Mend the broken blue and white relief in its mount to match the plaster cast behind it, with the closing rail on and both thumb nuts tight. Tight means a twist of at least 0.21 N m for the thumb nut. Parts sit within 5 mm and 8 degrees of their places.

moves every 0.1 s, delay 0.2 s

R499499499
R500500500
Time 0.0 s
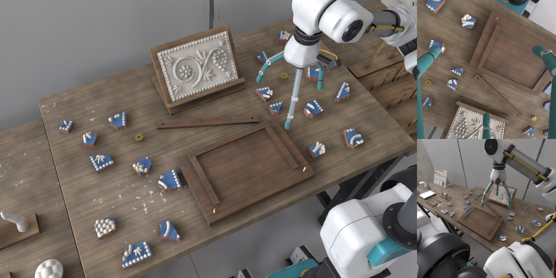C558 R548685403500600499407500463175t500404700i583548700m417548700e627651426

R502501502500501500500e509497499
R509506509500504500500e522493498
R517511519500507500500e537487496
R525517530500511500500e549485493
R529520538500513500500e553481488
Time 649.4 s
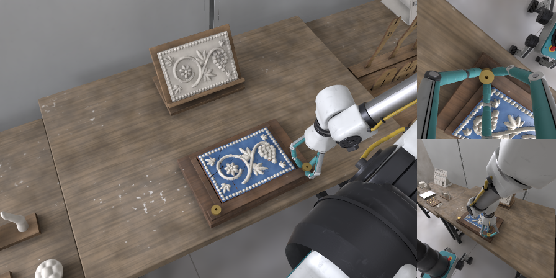C558 R568734376500600499417500444021t500483698i514509699m486509698e623588361

R500498498500502500500t500522492i473483487m525483488
R500498498500511500500t500523491i472482486m526482487
R500498497500523500500i471482486m527481487
R500498496500531499500t500525490i468481484m529479485
R501498495500534499500t500529488i463480481m532476482
R501498494500529500500t500531487i459481479m533475481
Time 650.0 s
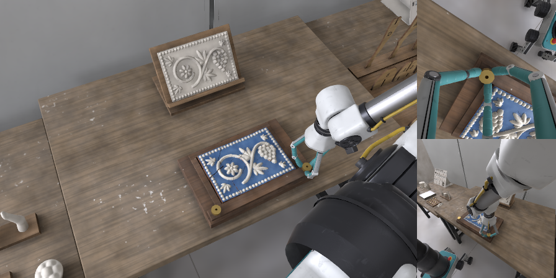C558 R568734377500600499409500458020t500483698i516507699m488510698e623588361

R501498493500522500500t500530487i457483478m531476482
R500498492500513500500t500529488i457486480m529474483
R500498492i455487480m527473483
Rt500529488i454488479m527471482
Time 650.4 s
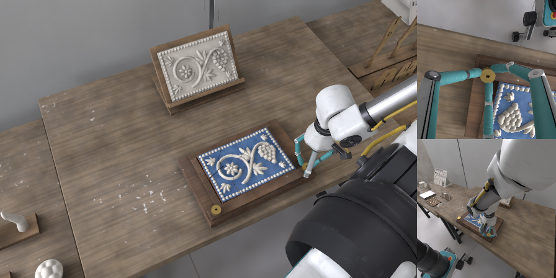C558 R568734377500600500401500488020t500485698i519504699m491511698e623589360

Rm533469480
Ri462490482m534469480
hold
Rt500528489i462492482m533469480
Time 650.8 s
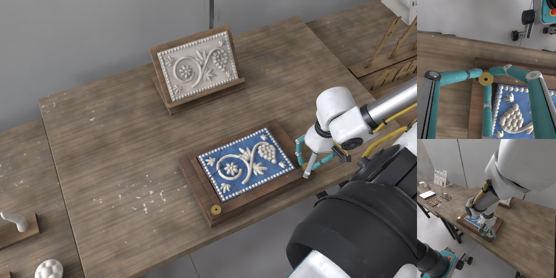C558 R568734376500600500400500491019t500485698i513504698m485511699e624589360

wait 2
Rt500527489i462493482m532468480
Ri461494482
hold
Rt500528489i460495482m533467479
hold
Rm533466479
hold
Rt500527489i460496482m532466479
hold
Ri460497482
Rm534467478
Rt500528489i459496481m535466477
hold
Ri458496481m536466477
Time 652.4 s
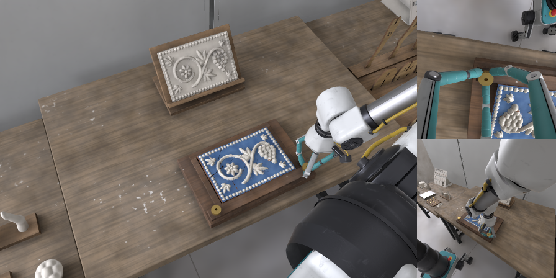C558 R568734376500600499400500491019t500485698i512506698m483509699e624589360

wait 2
R499498499500503500500t500527489i459497481
R499498499500506500500
R499497499500508500500i460498482
R499497499500508500500
Ri458498481m537465476
hold
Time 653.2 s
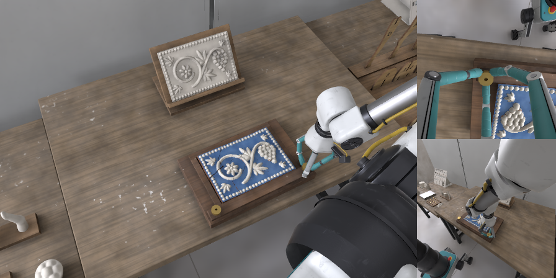C558 R568734376500600499400500496019t500485698i512506698m483509699e624589360

hold
hold
Ri459499482
hold
hold
hold
Rt500527490i459500482
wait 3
Rt500526490i461500483m536465476
hold
hold
Rt500513496i482496494m520483491
Rt500501500i499500500m500500501
Rt500499500i501501500m499500500
Rt500499500m498500500
Rt500499499i500502499m498500499
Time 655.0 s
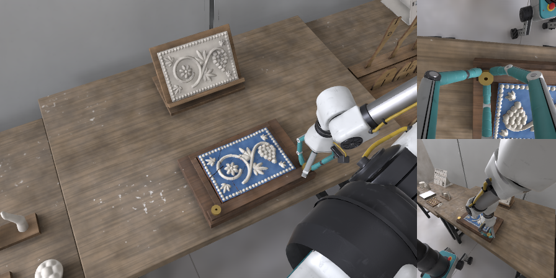C558 R568733376500600499400500499022t500483698i514505699m483511700e624588360

R500499499t500498500i501502500m498501500
Rt500491500i509507500m493503500
Rt500490501i510508501m495503500
Rt500493501i507505501
hold
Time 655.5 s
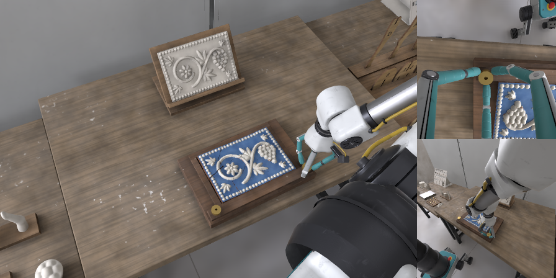C558 R568733376500600499400500500030t500479698i517509699m479512699e624588360

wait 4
R500497498
R500490498e498490502
R499482499e496480503
R499476499e494472505
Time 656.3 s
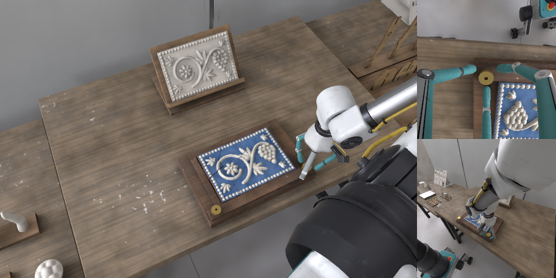C558 R568733376500600499400500500043t500472699i524514700m476514699e624588360

R499477499e494474505
R500483498
hold
R500498498
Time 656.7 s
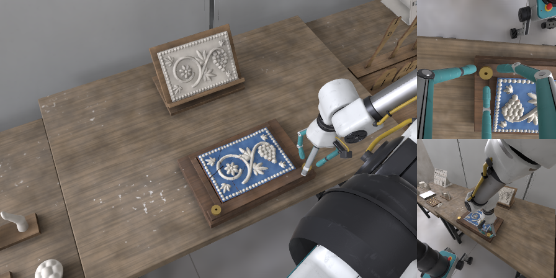C558 R568726376500600499400500500043t500472699i524514700m476514699e622580361

hold
hold
hold
R498498502500499500500t500498500i502501500m498501500
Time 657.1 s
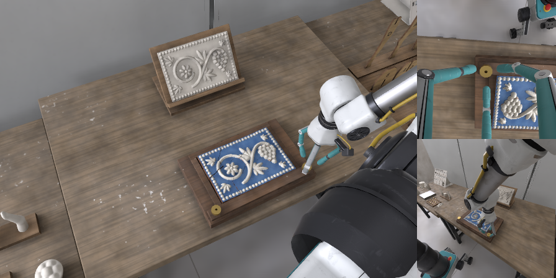C558 R568725376500600499400500500043t500472699i524514700m476514699e622578361

R497499507500496500500t500497500i503502500m497502500
R492500517500490500500t500493500i506504500m494503500
R489501526500485500500t500497500i502501500m498501500
R487502533500481500500t500494500i506503500m494503500
R487502536500479500500t500497500i503501500m497502500
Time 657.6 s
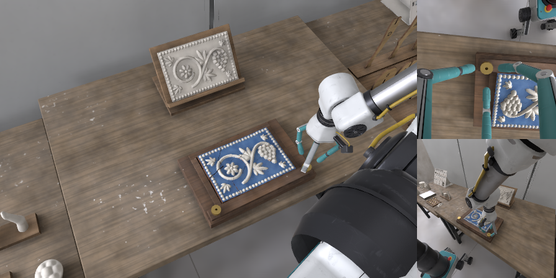C558 R567725378500600499400500495050t500468699i528516700m473516699e622579362

R486501536501479500500t500492500i507504500m493504500
R485500535501479500500t500498500i502502500m498502500
R487505529501482500500t500493500i506504500m494504500
R490511522500486500500t500491500i508505500m492505500
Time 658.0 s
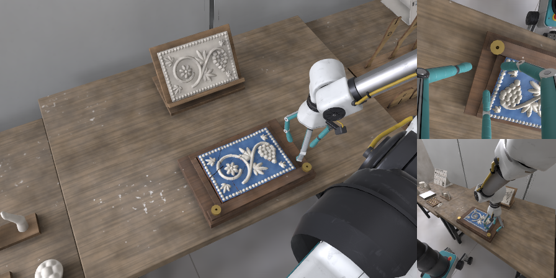C558 R563726390500600499404500472062t500462699i533518700m468519699e621587363

R494514512500492499500
R497512505
R498507500501499500500
hold
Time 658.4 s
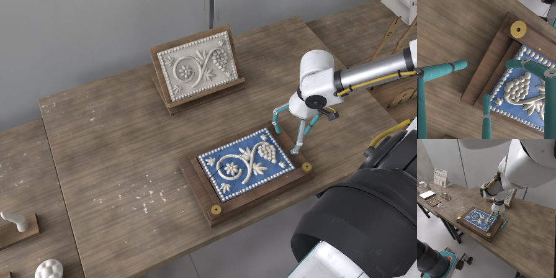C558 R559729399500600499411500455082t500452699i541524700m459524699e621598363

hold
hold
R500502498
R500505498
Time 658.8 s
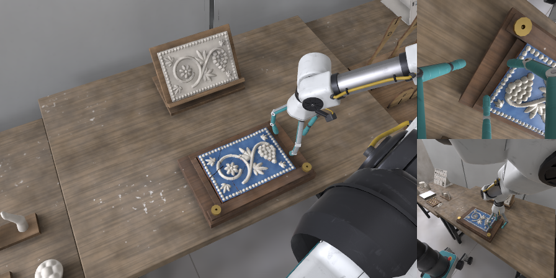C558 R558731400500600499411500454085t500451699i542524700m458524699e621601363

R499507498
R498506498
R498504498
R499502498
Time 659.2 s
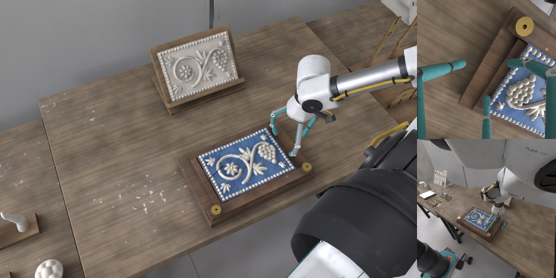C558 R558733400500600499411500454085t500451699i542524700m458524699e621603363

R499501498
R498500497
hold
R497498497
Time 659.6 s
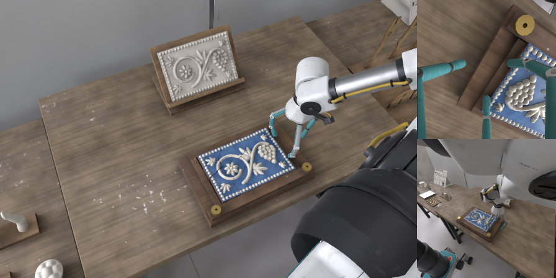C558 R558735400500600499411500454085t500451699i542524700m458524699e621605363

hold
R497499498
R497499498
R497499498
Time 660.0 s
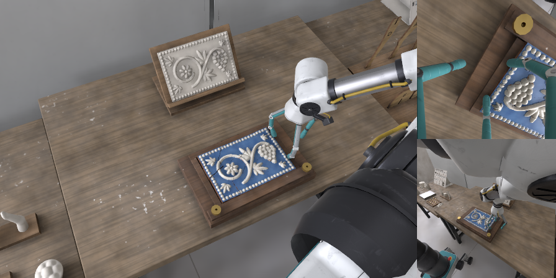C558 R557735399500600499411500454084t500451699i542524700m458524699e621605363

R497499498
Rm499502501
Ri499503500
Ri499504500
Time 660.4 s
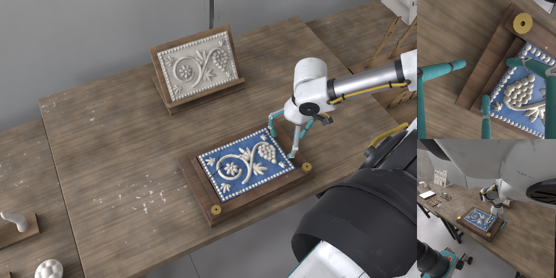C558 R557735399500600499411500454083t500451699i543522699m459523699e621606363

Rm498504500
Ri499505500
hold
R497499498i499505500m498505500
Ri499506500
Rm497505500
Rm497506500
Ri499507500
hold
Rm497507500
Ri498507500
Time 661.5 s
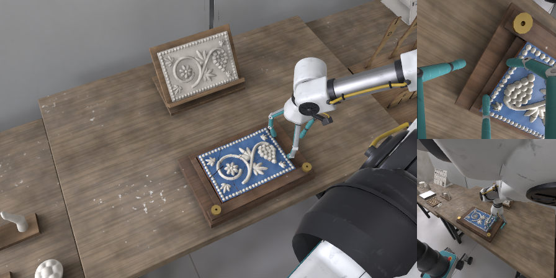C558 R557735399501600499411500454084t500451699i543523699m458523699e621606363

Ri498508500
Rm496507501
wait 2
R496500498
R495500498m496507500
hold
R494500498i499508500
hold
Ri499508501
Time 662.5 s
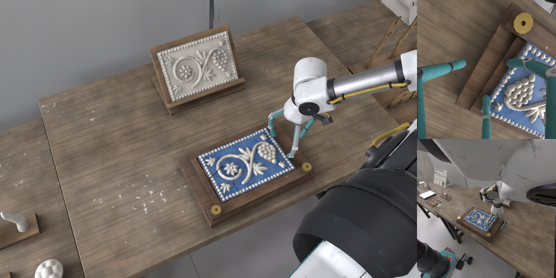C558 R557734399501600499411500454084t500451699i542524699m458524700e621606363

hold
Ri499509501m496508500
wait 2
R494500497
R493500497
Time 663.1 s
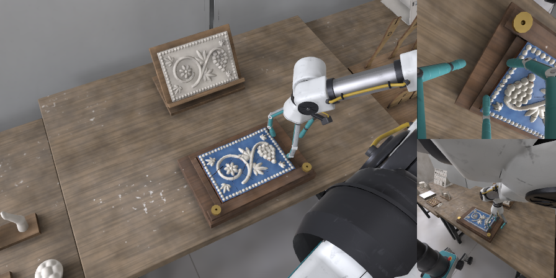C558 R557734399501600499411500454085t500451699i542524700m458524699e620607363

hold
Ri499510500
R497500498
R500500499
R502499500
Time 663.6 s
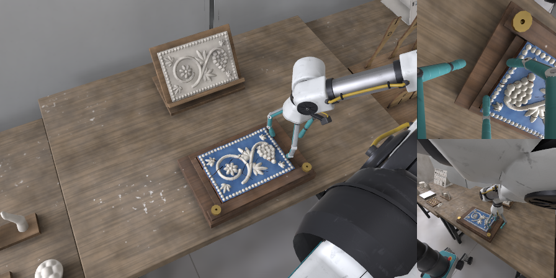C558 R556734399501600499411500454085t500451699i542523700m457524699e620607363

R503497501
R502492501
R501488500m499502500
R500489499i500503499m501498500
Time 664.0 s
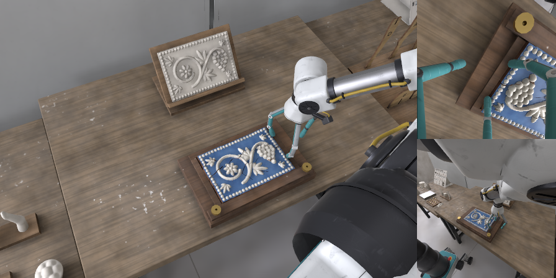C558 R557734400501600499411500454088t500451699i542528700m456529700e621606363

R501493499i501495500m503494500
Ri501492500m503494500
hold
hold
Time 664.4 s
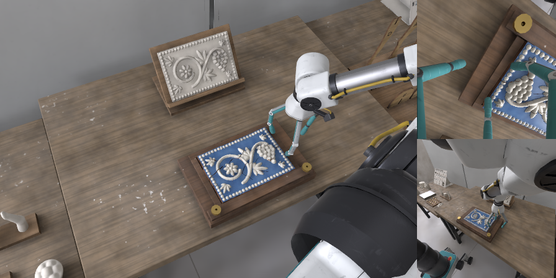C558 R557731400500600499411500454090t500451699i541532699m456528700e621602363

hold
Ri500499500
R500496498
R500492497
R498488494500503500500t500503500i497498500m503498500
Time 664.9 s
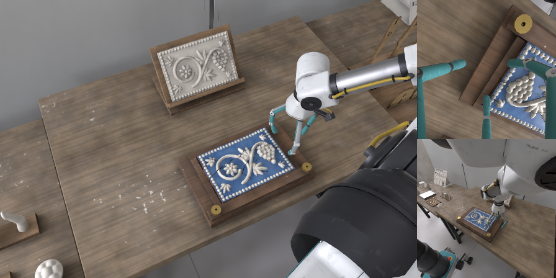C558 R557731400500600499411500454085t500451699i543525700m457525700e621602363

R495487490500509500500t500508500i490494499m510494499
R492489485500515500500t500502500i497498500m503498500
R489492481500519500500i501501500m499501500
R488495478500521500500t500498500i503502500m497502500
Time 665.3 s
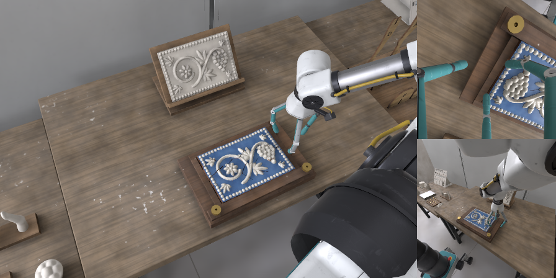C558 R557728399500600499409500459073t500456699i537521699m463521699e621599363

R488497477500522500500
R488498476500522500500t500503500i496498500m504497500
R488499476500523500500t500510499i487493498m512492498
R487499476500523500500t500502500i498499500m502499500
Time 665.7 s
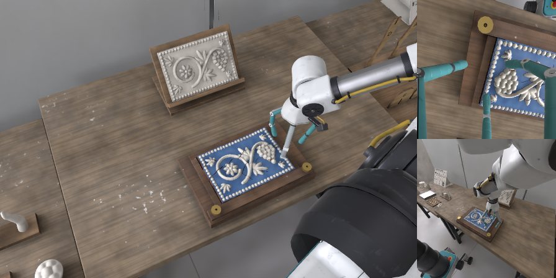C558 R553727392500600499401500483077t500454699i539522699m461523699e621598363

R487499476500522500500i503501501m498502501
R487499476500522500500t500497501i505503501m495503501
R487498476500522500500
R487498476500522500500t500503500i496498500m504498500
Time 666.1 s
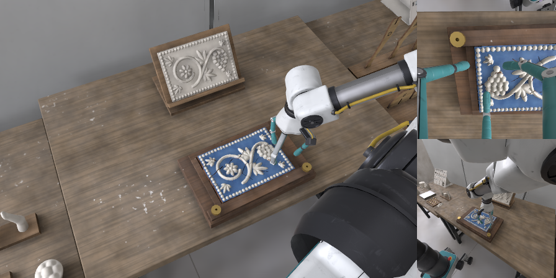C558 R548727384500600499401500510070t500458699i536521700m465521699e621601363

R487499476500522500500t500511498i486492497m514492497
R487500475500522500500t500502500i498499500m502499500
R487501476500522500500t500499501
R487501476500522500500t500497501i506503502m494503502
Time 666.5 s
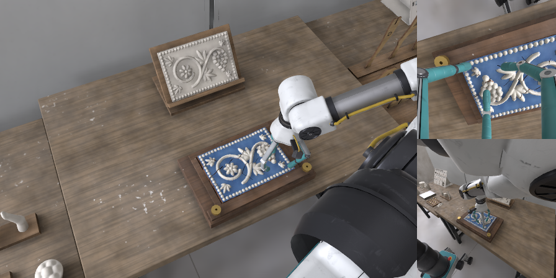C558 R544726376500600499407500536053t500465698i528516698m472516698e621605363

R487501476500522500500t500501500
R487500476500522500500t500503499i496498499m504498499
R487500476500522500500t500512498i485491497m515491497
R487499477500522500500t500502500i498499500m502499500
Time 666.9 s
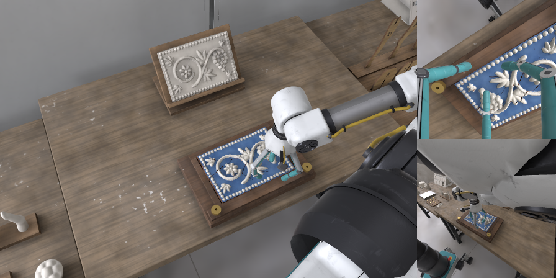C558 R540727368500600499420500560063t500462699i533519700m467519700e621611362

R487500477500523500500t500511498i487492497m513493497e500521493
R488501478500522500500t500497501i506503501m494503501
R488505478500520500500m496502501
R491508482500515500500i508505502
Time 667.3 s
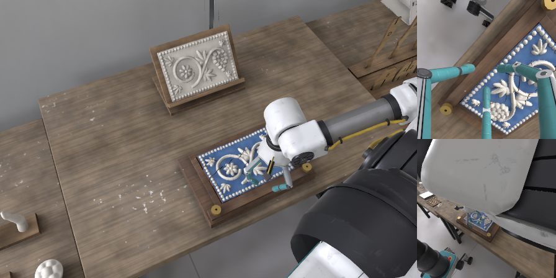C558 R535727361500600499439500579039t500472698i521512698m479513697e620618360

R494511487500510500500i503502501m497502501
R498509493
hold
hold
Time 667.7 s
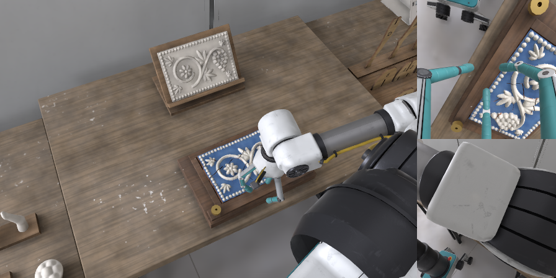C558 R533730355500600499453500588053t500467699i529517699m471516699e619627357

R499500499
hold
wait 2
R500501498
R500504498
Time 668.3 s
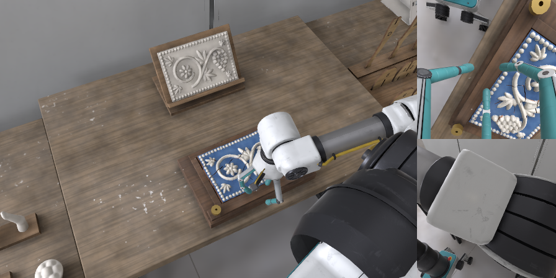C558 R532731355500600499454500589053t500467699i529517699m471517699e619629357

R500506498
R500506498
R500504499
R499502499
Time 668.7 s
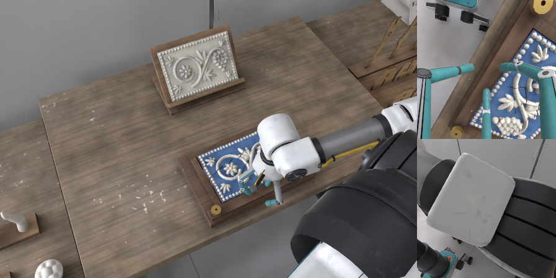C558 R532733355500600499454501589053t500467699i529517699m471517699e619630356

R499501500
R499500501
R499499501
R498499501
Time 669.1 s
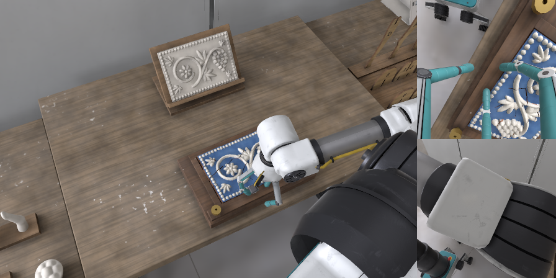C558 R532734355500600499454500589053t500467699i529517699m471517699e619631356

R498499501
hold
R499500500
hold
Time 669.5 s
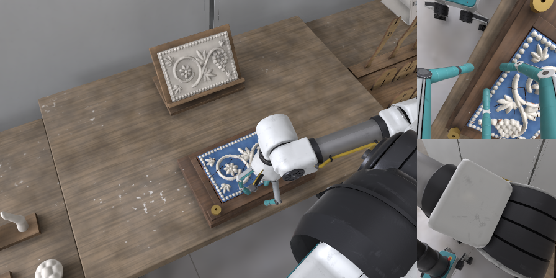C558 R532734356500600499454501589053t500467699i529517699m471516699e618631356

hold
hold
Rm500502500
hold
Ri500502500
hold
Rm500503501
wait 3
R498499500
R498499501m499504500
hold
R498499501i500502501
R498499501
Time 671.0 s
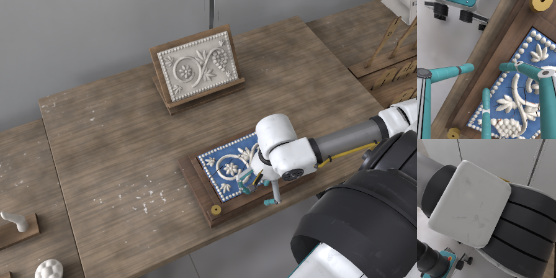C558 R532734356500600499454501589053t500467699i529516699m471516700e618632356

hold
Ri501503501
hold
Ri501504500m499505501
hold
Ri501505500
Ri501505500m499506501
R498500501
R498500502i502505500
hold
R497500503i502505501
hold
R498500502i502506501m498507501
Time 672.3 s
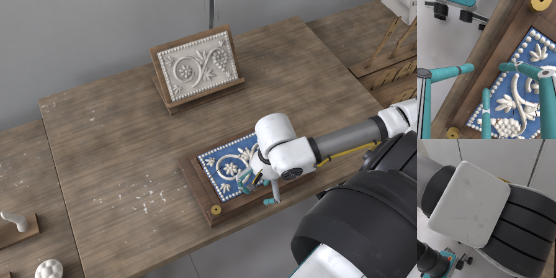C558 R532734357500600499454501589053t500467699i529516699m471516699e618632356

R499499499
R500499497
R501498495i502506501
R501495495m498506500
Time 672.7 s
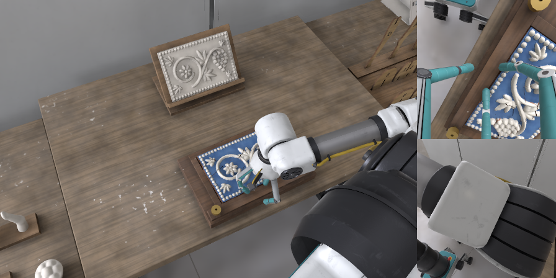C558 R532734357500600499454501589053t500467699i529516699m471516700e618632356

R500488496
R499483497i501501500m499502500
R499485498i499496500m501497500
Rm501495499
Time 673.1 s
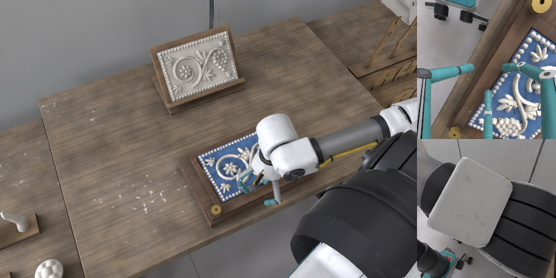C558 R532733356500600499454500589059t500467699i530522700m470522700e618631356

Ri498496499m501495499
hold
hold
R497497498t500502500i498498500m502499500
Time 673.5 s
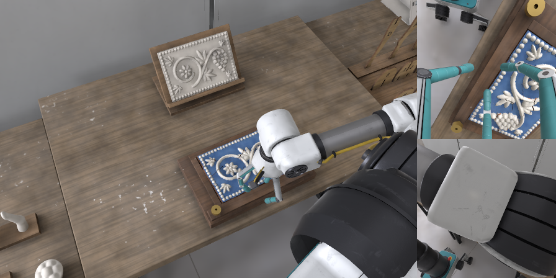C558 R532729355499600499454500589055t500467699i529518700m471518699e619628357

R493495496501499500500t500507498i491495498m509495498
R481493491t500501500i498499500m502499500
R470493486501498500500t500509499i490494498m510494498
R460495482500497500500t500498501i504502501m497501501
R456497481500497500500t500499501i503501501m499501501
